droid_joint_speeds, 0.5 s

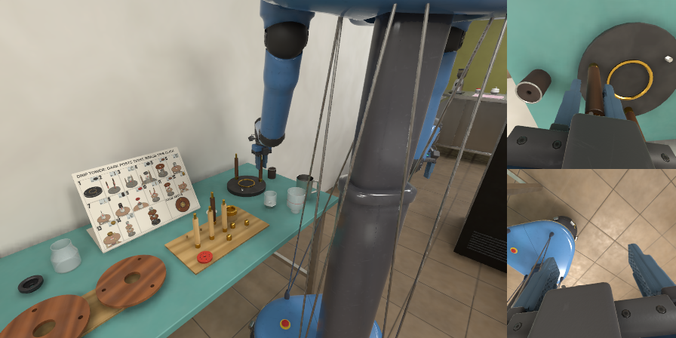R joints 47 -6 113 0 -107 -47, 296 -446 174, 0 0 -100, 0 -100 0, 94. L joints 0 23 66 0 -89 -156, 573 213 115, 0 0 -100, -39 92 0, 29. Torso joints 759. Base. Camera -679 363 662, 91 -8 -41, -8 -100 1

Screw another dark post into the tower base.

[0.00, 0.00, -0.01, 0.00, 0.00, 0.00, 0.00, 0.00, 0.01, -0.01, 0.00, 0.00, 1.58, 0.69, 0.000, 0.000, 0.000, 0.000]
